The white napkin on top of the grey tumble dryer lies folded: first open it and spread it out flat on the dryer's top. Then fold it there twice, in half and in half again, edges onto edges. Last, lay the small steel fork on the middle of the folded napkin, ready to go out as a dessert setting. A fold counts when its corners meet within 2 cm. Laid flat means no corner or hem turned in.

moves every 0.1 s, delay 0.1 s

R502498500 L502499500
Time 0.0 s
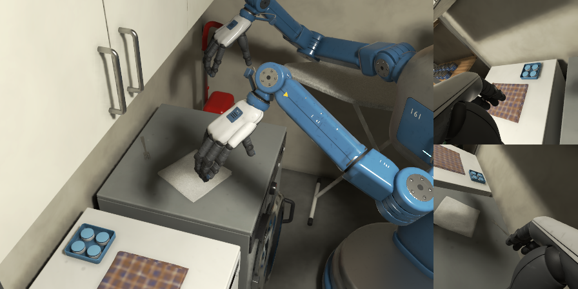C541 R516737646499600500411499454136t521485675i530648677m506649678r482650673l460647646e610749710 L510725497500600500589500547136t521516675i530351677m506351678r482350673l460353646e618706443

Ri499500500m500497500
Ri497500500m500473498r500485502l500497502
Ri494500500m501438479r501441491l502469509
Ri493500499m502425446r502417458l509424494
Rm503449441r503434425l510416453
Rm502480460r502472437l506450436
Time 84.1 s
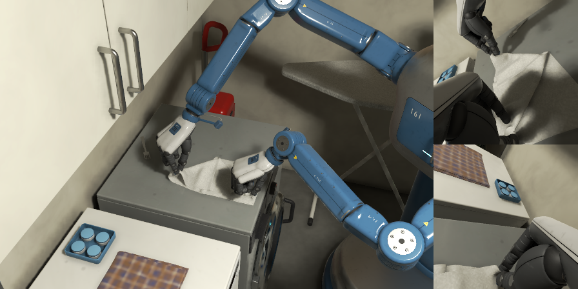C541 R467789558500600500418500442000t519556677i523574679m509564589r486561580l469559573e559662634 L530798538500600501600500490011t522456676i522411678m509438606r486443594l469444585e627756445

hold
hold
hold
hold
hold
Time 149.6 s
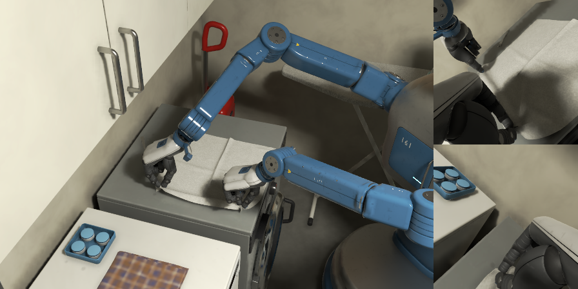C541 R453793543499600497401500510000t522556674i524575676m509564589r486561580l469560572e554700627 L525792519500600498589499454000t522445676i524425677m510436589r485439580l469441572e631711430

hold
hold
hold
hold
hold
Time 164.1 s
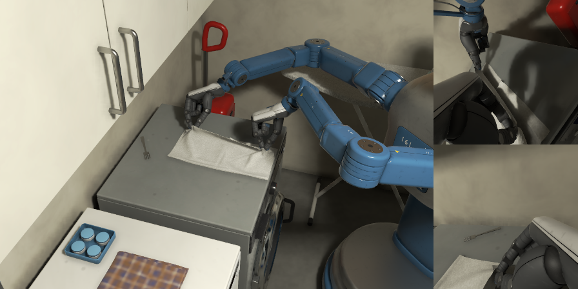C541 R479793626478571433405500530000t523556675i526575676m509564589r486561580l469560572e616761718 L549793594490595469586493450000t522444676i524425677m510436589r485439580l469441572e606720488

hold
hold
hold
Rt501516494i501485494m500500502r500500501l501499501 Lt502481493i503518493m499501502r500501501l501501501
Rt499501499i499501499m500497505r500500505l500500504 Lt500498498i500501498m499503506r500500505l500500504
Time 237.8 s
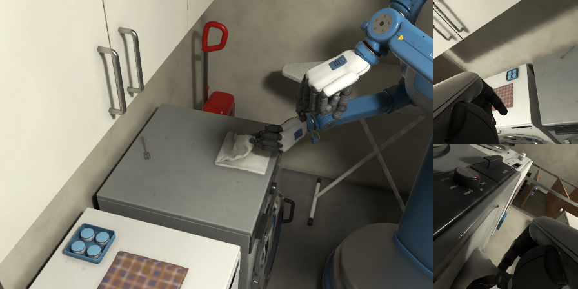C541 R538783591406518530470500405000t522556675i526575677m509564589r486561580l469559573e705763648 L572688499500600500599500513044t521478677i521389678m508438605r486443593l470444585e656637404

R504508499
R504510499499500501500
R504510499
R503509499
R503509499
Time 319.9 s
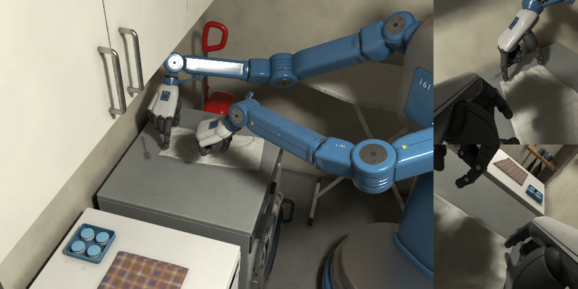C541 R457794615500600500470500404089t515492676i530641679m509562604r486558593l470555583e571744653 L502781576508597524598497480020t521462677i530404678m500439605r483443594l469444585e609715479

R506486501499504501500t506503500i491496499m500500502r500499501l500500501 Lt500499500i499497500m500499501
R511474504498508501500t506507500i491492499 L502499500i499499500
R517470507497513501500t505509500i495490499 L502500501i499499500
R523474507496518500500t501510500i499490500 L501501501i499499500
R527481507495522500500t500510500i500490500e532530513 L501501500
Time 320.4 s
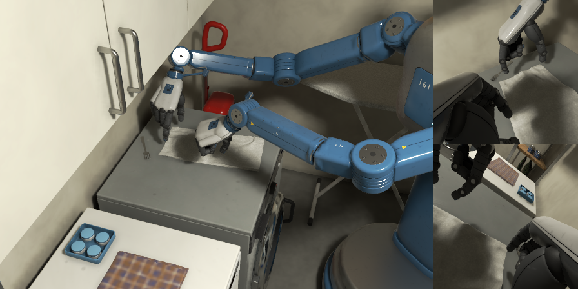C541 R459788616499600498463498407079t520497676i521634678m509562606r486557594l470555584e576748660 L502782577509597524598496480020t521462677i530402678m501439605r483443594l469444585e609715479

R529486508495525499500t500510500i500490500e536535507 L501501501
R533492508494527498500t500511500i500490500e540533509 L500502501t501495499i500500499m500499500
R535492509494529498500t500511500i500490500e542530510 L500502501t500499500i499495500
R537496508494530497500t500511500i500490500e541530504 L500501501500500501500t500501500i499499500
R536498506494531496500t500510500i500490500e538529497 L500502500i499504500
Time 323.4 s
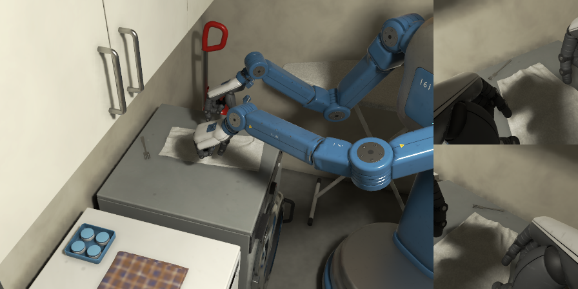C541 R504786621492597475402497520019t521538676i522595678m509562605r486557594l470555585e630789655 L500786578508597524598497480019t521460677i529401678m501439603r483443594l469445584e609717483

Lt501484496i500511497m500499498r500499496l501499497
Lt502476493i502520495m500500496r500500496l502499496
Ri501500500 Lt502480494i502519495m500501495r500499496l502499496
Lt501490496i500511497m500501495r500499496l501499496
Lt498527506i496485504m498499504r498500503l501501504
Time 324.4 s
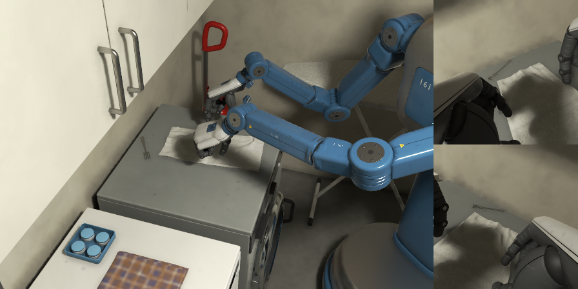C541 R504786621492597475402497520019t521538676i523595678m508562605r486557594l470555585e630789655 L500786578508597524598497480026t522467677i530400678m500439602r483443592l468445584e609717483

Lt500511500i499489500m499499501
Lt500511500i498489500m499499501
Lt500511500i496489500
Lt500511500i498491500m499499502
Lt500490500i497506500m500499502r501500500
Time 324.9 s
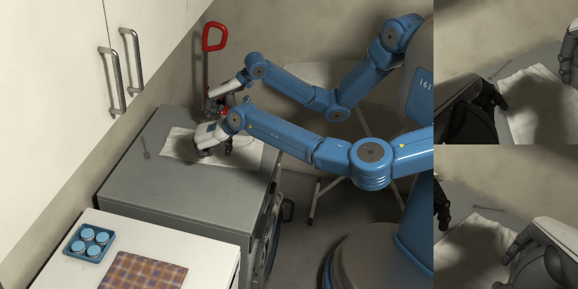C541 R504786621492597475402497520019t521538676i523595678m508562605r486557594l470555585e630789655 L500786578508597524598497480059t521489677i527378678m500439604r483443594l469445585e609717483

Li497513500
Lt500489500i498513500m500500501
Ri499500500 Lt500493500i499511500
Lt500492500i499512500
Lt500491500i499512500
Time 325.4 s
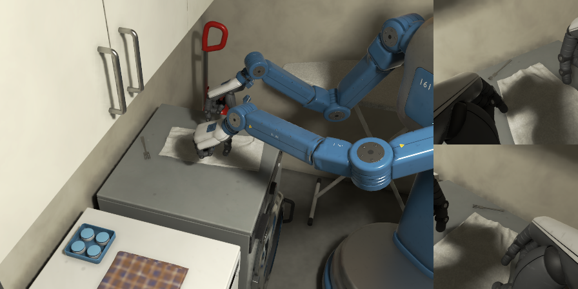C541 R504786621492597475402497520019t521538676i523595678m508562605r486557594l470555585e630789655 L500786578508597524598497480045t521479677i524385678m500439604r484443594l469445585e609717483

Lt500491500i499511500
Lt500490500i499511500m501498502
Lt500497500i499511500r499500500
Lt500496500i499511500
Rm499500500 Lt500497500i499512500
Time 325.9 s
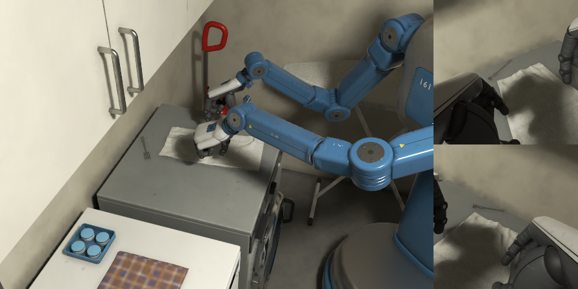C541 R504786621492597475402497520019t521538676i522595678m508562605r486557594l470555585e630789655 L500786578508597524598497480029t521466677i524391679m500440603r484443594l469445585e609717483

Li499513499
Ri501500500 Lt500498499i499504498
Rm499500500 Lt501490497i500512497m501497501r500500497l501500498
Lt501500500i499504500m501497504r500500499l501500500
Rm499500500 Lt500503501i498506501m500498504
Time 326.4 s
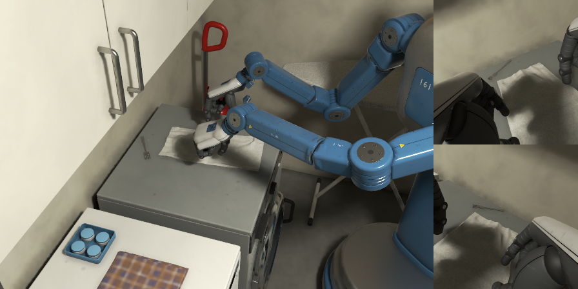C541 R504786621492597475402497520019t521538676i523595678m507562605r486557594l470555585e630789655 L500786578508597524598497480023t521461676i525394678m501441602r483443594l469445585e609717483

Ri501500500 Li498509500r500500501
Rm499500500
Lt500493498i499509498m500497502r500500499l502500499
Lt502482495i501518496m501498499r500499496l502499496
Ri500501500m499500500 Lt502474492i502527493m501499497
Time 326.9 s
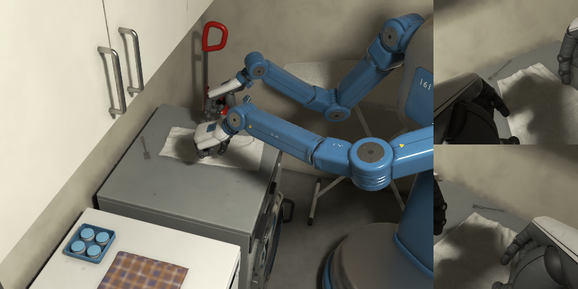C541 R504786621492597475402497520019t521538676i525595678m506562605r486557594l470555585e630789655 L500786578508597524598497480021t521460676i525396678m500441602r483443594l469445585e609717483

Lm501500496r500499496l502499496
Ri500501500 Lt498518505i497490503m500497507r500500503l501501503
Ri501500500m499500500 Li497486504
Li497493503
Li497501500
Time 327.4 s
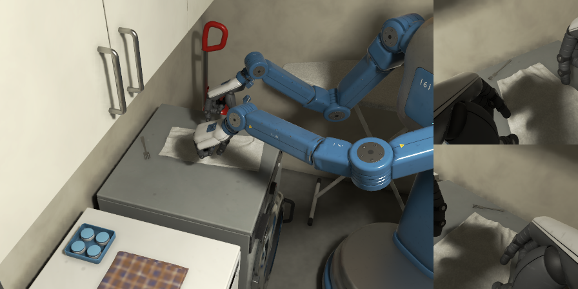C541 R504786621492597475402497520019t521538676i527595678m505562605r486557594l470555585e630789655 L500786578508597524598497480018t521459676i526399678m501440602r484443593l469445584e609717483

hold
Rm499500500 Li498504499
hold
Li498503500
Ri500501500m499500500
hold
Ri501500500m499500500
Rm499500500
Rm498500500
Li499504499
hold
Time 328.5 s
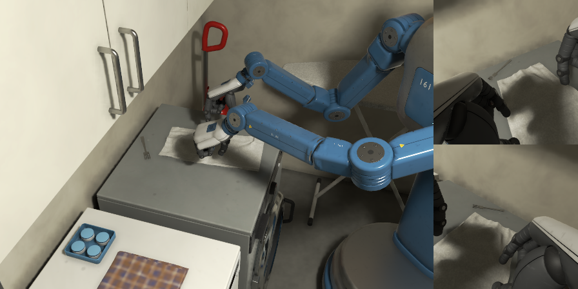C541 R504786621492597475402497520019t521538676i529595679m503562605r486557594l470555585e630789655 L500786578508597524598497480023t521462677i526397679m501440602r484443594l469445584e609717483

Ri500501500
Rm499500500 Lt501493499i499505499m500498502r499500499
Lt502483496i501515497m500498498r499499496l501499497
Ri500500499m498500500 Lt502475492i502524493m500500496r500500496l502499496
Lt499508501i498495500m500498504r500500502l501500501
Ri501500500 Li497489503
Li497491503
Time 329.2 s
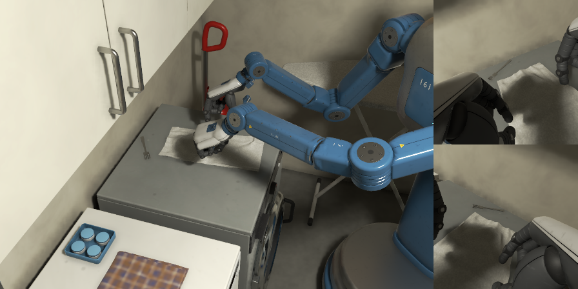C541 R504786621492597475402497520019t521538676i531595678m501562605r485557594l469555585e630789655 L500786578508597524598497480000t523445672i529411675m501440600r484443591l469444582e609717483

Li498501500
Ri499499500 Li498506500m499499502
Lt501492499i499505499m499499501r500500498l502500499
Lt502481496i500514497m500499497r500500496l502499496
Lt502474492i501523493m500500496r500500496
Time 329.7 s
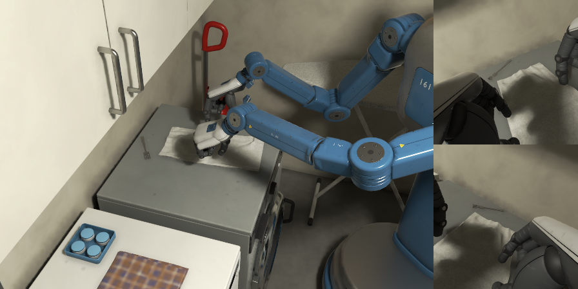C541 R504786621492597475402497520019t521538676i531596678m501562605r485557594l469556585e630789655 L500786578508597524598497480020t521460676i528400678m501440603r484443594l469444584e609717483

Lt502481494i501520494m500501495r500499496l501499496
Lt499518505i497489503m500498506r499500503l501501503
Lt498525507i496484505
Li497490504m498499505r498500503
Lr499500501
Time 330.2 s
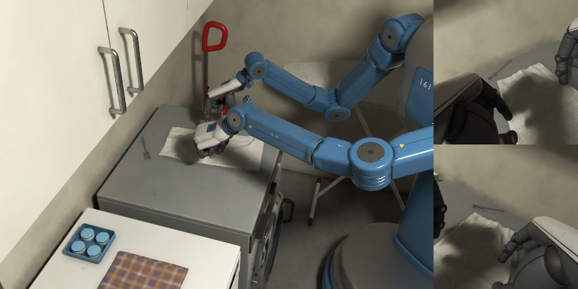C541 R504786621492597475402497520019t521538676i531596678m501562605r485557594l469556585e630789655 L500786578508597524598497480013t522456676i528404678m502440603r483443593l469444584e609717483

Li498503500m498499502
Rr499500500 Lm499499501
Li498503499m499498502
Lm499499501
Li499503499
hold
hold
Lm500498502
Lm500499502
hold
Li499502500
hold
hold
Ll501500500
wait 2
Rr499500500
hold
Ll502500500
Rr501500500
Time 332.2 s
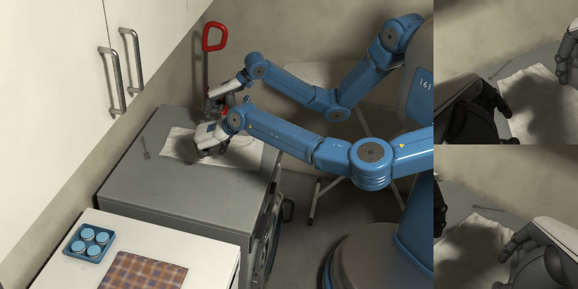C541 R504786621492597475402497520019t521538676i531596678m501562605r484557594l469556585e630789655 L500786578508597524598497480019t521462677i530403678m500441603r483443594l468444585e609717483

hold
hold
Rr499500500
hold
Li499502500
Rr501500500
hold
hold
Rr499500500
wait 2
Li500503499
L501499500
R501501499 L498501503
R500504500500501500500 L495505507500501501500i499502500
R499506500 L494507509
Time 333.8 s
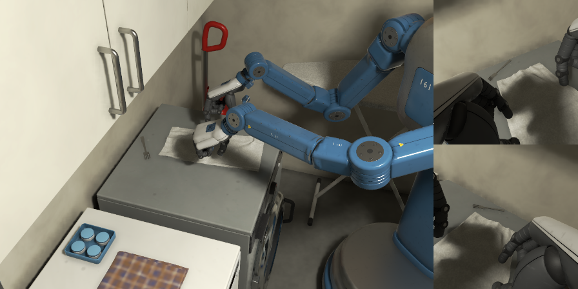C541 R504787621492597475402497521019t521538676i531596678m501562605r484557594l469556585e630789655 L499787580508597525598497479019t521462677i530403678m500441603r483443594l468444585e609717485

R499507500500501500500 L494507508m500499501
R499508500 L495508507501501501500
R500510500500501500500 L496509505
R501512499 L498511503
R501513500 L500512501
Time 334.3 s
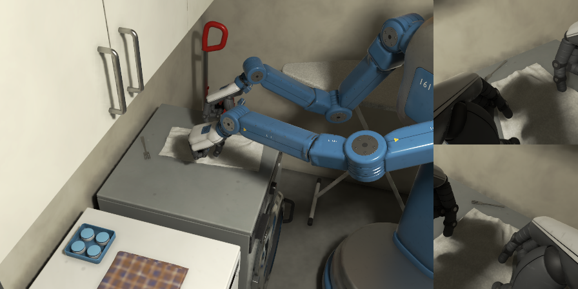C541 R502793622492597475403498522019t521538676i531596678m501562605r484557594l469556585e632790654 L495792584508596525597497477020t521462677i530403678m500441603r483443594l468444585e609720494

R501511500 L501511500
R501508499 L502508500
Ri498500500m501500501r501500500
Ri496500500m502500501 L502500499
R502498500i496499500m503500501
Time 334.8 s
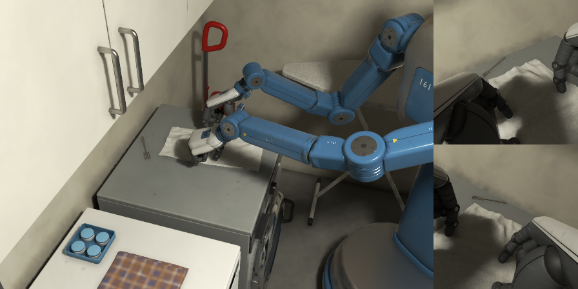C541 R502798622492597475403498522019t521538676i531596678m501561605r484557594l469556585e634791653 L495798584508596525597498477020t521462677i530403678m500441603r483443594l468444585e610722497

Ri496498500m503501501
Ri497498500r501500500 Li497502500m501499501r501500500
R501500499m502501501 L502499500i496502500m503499501
R501501499i498498499 L502500500i496503499m503499501
R501502499 L503501501i496503499m503499501
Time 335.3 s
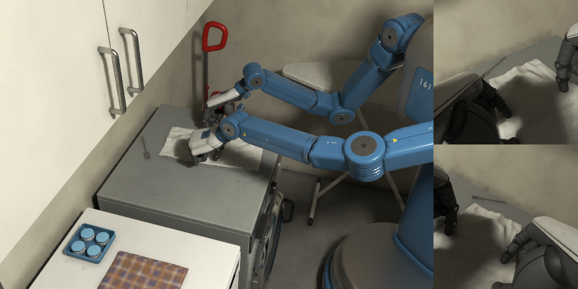C541 R502798621492597475403498522019t521538676i526596679m506561605r486557594l469555585e635791653 L495798584508596525597498478020t521462677i528401679m502441603r484443594l469445585e610722497

R501502499i497501499m502500500 L503502501
R501503498t501503499i498498499m502500499r500500499l501500499 L503502501i497499500m503497503r502500500
Rt501508499i499494499m501500496r500500496l501501497 L502502500i497501500m503497503
R501502499t501512498i500489498m501500495r500500496l501501496 Li497503500
Rt501512497i500488497m501500495r500500496l501501496 Li498504500
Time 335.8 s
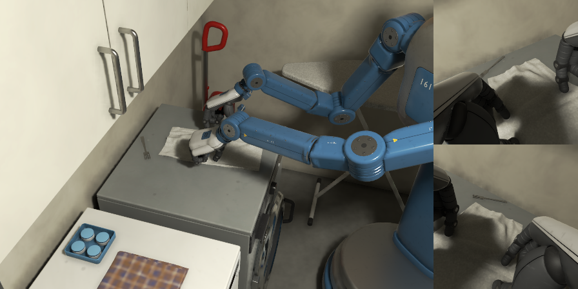C541 R502799621492597475403498522012t522543676i524592677m508561602r486557592l470556582e635791653 L495799585508596525597498477021t521462676i524401678m507439604r486443594l469445585e610723498

Rt500507498i500493498m501500495r500500496l501501496 Lt501493499i500506499m501499500r500500499l501500499
Rt499500500i499500500m500500496r500500496 L502502498t501486497i501513497m501500496r500500496l501499496
Rt499494502i499506502m500500496r500501496l500501497 Lt501485497i501514497m501500495r500500496
Rm500500496r500501496l500501497 Lt500492498i499507498m501500495r500500496l501499496
Ri499504501m500501497r500501497 Lt500498500i499501500m501500496r500500496l501499497
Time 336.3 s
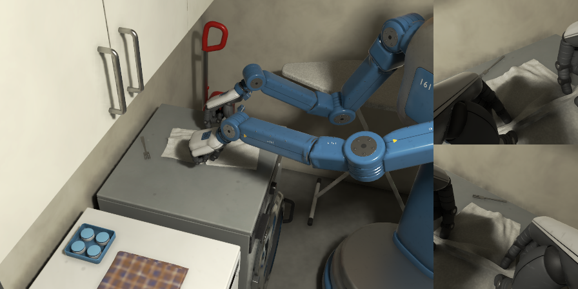C541 R502799621492597475403498522001t523551674i523586676m509561596r486557586l470558577e635791653 L495799585508596525597498477004t523451674i524413676m508439601r486443591l470444581e610723498

Rt499496502i499502501m500501500r499502499l500499500 Lt499501501i499498501m500500496r500499496l501499497
Rt499495502i499502501m500501503r499501501l501499502 Lt499503501i499497501m500500496r500499496l500499497
Rm500500504r500500503l501499503 Lt499503501i499496501m500500496r500499496l500499497
Rm500500505r500499504l501499503 Lt499504501m500499498r500499497
Rt499497501i500499500m500500505r500499504l501499503 Li499496501m500499501r500499500l500501501
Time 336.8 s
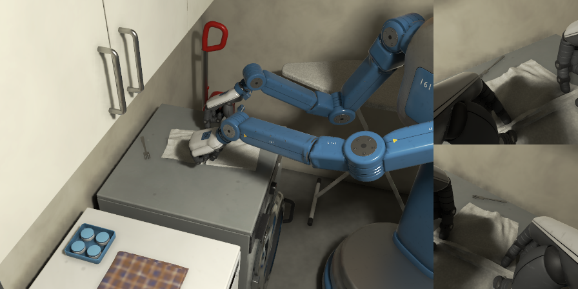C541 R502799621492597475403498522007t523548675i522591678m509562596r486558586l470557578e635791653 L495799585508596525597498477002t522449674i523414676m509438594r486442584l469442575e610723498

Rt500504499i501492498r500500502 Lt500496500i500504500m500500503r500499502
R501502499t500513496i502483495m500500499r500501499l500501499 L502501500t501487496i502513496m500500502r499499501
Rt501522492i503476492m500500496r500501496l500501497 Lt502479493i503521493m500499498r499499498l501499499
Rt501518494i503483494m500500496l501501497 L502501500t501482494i502517494m500499496r500499496l501499497
R501500500t501511497i502490497m500500496r500501496l501501497 Li502514495m500500496
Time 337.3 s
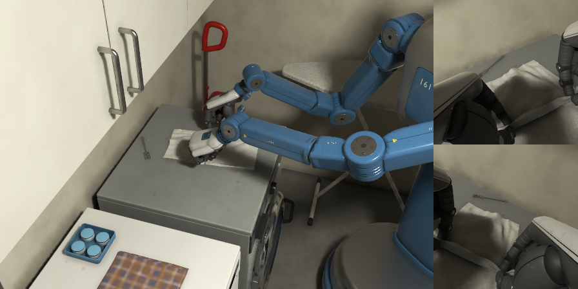C541 R502799621492597475403498522000t523557673i524578674m509562598r486559587l469557578e635791653 L495800585508596525597498478000t523442673i524421674m509437595r485441584l469442577e610724499

R501501499t501514495i502487495m500500496r500501496l500501497 L502501499i502515495m500499497r500499497l500499498
R501502499t500516494i502485494m500500496l500501497 Lt502484494i503516494l500499498
Rt501516494i503484494m500501496r499501497l500501497 Lt502483494i503517494m500499498
Ri503484494 L502502500
Rt501516494m499501498r499502498 Lr499499499
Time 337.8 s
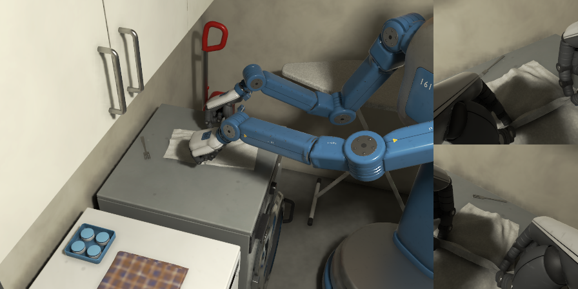C541 R502799621492597475403498522000t523558673i524578675m510563591r486560581l469559573e635791652 L495800585508596525597498478000t523441674i524421675m510436590r486440580l469441572e610723499

Ri502483494 Lt502482493i503518493
Rt501517494r500501499
L502502499
Rt501518493i503482493
hold
Rt501519493
hold
R502502500
Ri503481493
hold
hold
Rt501520492i503480492
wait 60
R501497499 L502495499499500500500
R501492499 L501488499
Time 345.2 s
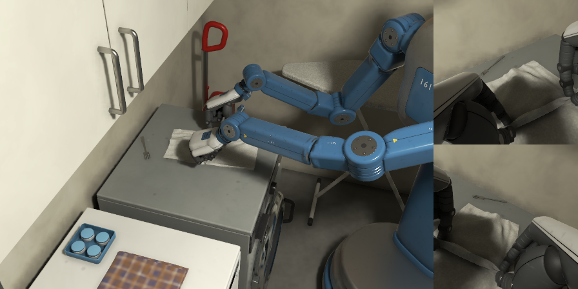C541 R502799621492597475403498522000t523558674i523578676m509564589r486561579l469559572e635791653 L495800585508596525597498478000t523441674i524421676m510436589r485439580l469441572e610724499

R501484499t501518494i503483494m500501499 L501481499
R501477499t500511497i502490497r500501499l500501499 L502477498t501484494i502516494
R501474499t500508498i501493498 L502475497t501488496i502512496
R501476499 L501476497t501485495i502515495
R500477499t500510497i501490497l501499501 L500477499t501482493i503518493
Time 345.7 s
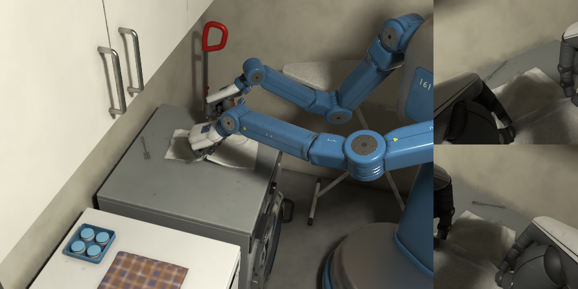C541 R502791621492597475403497523000t523558675i523578677m509564588r486562579l468560571e631790653 L495791584507597524597498478000t522442674i523421676m510436589r485439580l469441572e609720495

R499477499t500509497i501491497 L500477500t501483494i503517494
R500477500t500511496i502489496 L501477499t501490497i502510497m500500499r500499499l500499499e496486503
R500479499t500514495i502487495m500500501 L501479498t500494498i501506498
R501486499t500508497i501492497 L502486498
L502494499l501501500
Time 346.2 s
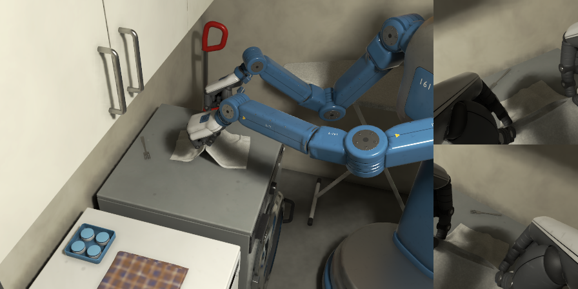C541 R501779621492597475403497523000t523558675i523578677m509564588r486562579l469559572e624787654 L494779584507597524597498478000t523442675i523421676m510436588r485438579l468440571e607713493

Lt500492498i501508498m500500501l501501501
R501499500 Lt500493498i501506498
hold
Li501507498
L502499499500499500500
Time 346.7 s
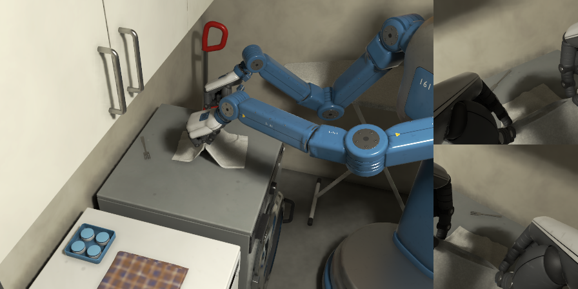C541 R501779621492597475403498522000t523558675i523578677m509564589r486562579l469559572e623786655 L494778584508597524597498478000t522442675i523421677m510436589r485438579l469441572e607713493

hold
L502498500
hold
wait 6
R501490499 L502490499
R500480498501500501500 L501481498500500501500
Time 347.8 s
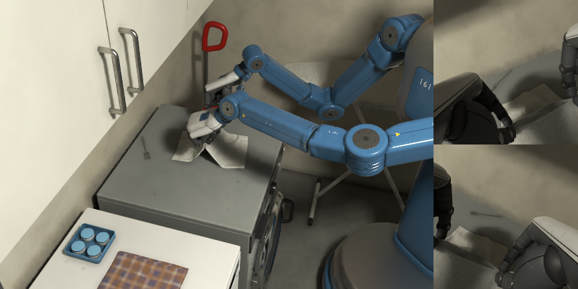C541 R501779621492597475403498522000t523558675i523578677m509564589r486562579l469559572e624786655 L494778584508597524598498478000t522442675i523421677m510436589r485438579l469441572e607713493

R499473498t500510497i502491497 L500473497500500502500t500491497i501509497e497485498
R499471498501499501500t500508497i501492497 L500471497501500502500t500492498i501507498e495476496
R498470497501499502500t500511496i502489496 L499470497t500491497i501509497
R498470495t500509497i501491497 L498470496501500501500
R496471493500500502500i501492497 L497471494501500502500t500492497i501508497
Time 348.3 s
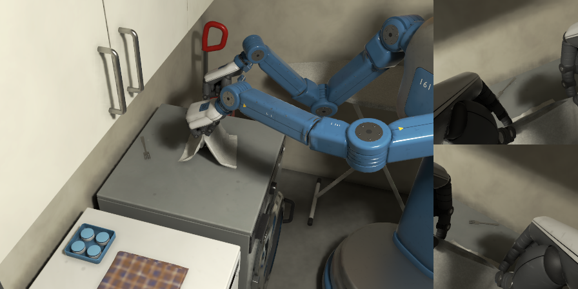C541 R500766620490597477403495522000t523558675i523578677m509564589r486562579l469559572e616783656 L493766583505597525598500479000t522442675i523421677m510436589r485438579l469441572e606704488

R494471492501501503500t500511496i502489496 L496472491501500503500
R493473489501501503500t500510497i502491497 L494473488501499503500
R493475487501500503500 L493475487501499503500e499489498
R493478488501500503500t500512496i502488496 L494478488501500503500e499485497
R494481490500500503500t500515494i502485494 L495481490501500502500e499483499
